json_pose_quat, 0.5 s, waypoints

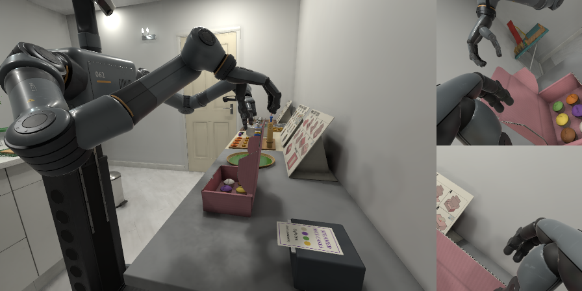R 618 -47 316, 21 26 -94, 95 18 26, 50, tips 17 13 124, 27 80 124, 6 80 124, -16 80 121. L 562 198 240, 18 -34 -92, -19 91 -37, 68, tips 16 -4 124, 27 -89 125, 6 -89 125, -13 -40 67. Base. Camera 638 -622 362, -23 94 -25, 97 23 -2
{"right": {"position": [0.618, -0.047, 0.316], "rotation": [0.000, -0.615, -0.769, -0.171], "gripper": 0.050, "thumb": [0.017, 0.013, 0.124], "index": [0.027, 0.080, 0.124], "middle": [0.006, 0.080, 0.124], "ring": [-0.016, 0.080, 0.121]}, "left": {"position": [0.562, 0.198, 0.240], "rotation": [0.071, -0.110, 0.974, -0.183], "gripper": 0.068, "thumb": [0.016, -0.004, 0.124], "index": [0.027, -0.089, 0.125], "middle": [0.006, -0.089, 0.125], "ring": [-0.013, -0.040, 0.067]}, "base": [0.000, 0.000, 0.000]}

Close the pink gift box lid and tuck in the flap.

{"right": {"position": [0.630, -0.030, 0.311], "rotation": [0.000, -0.672, -0.717, -0.184], "thumb": [0.016, 0.013, 0.124], "ring": [-0.015, 0.080, 0.121]}, "left": {"thumb": [0.017, -0.004, 0.124]}}
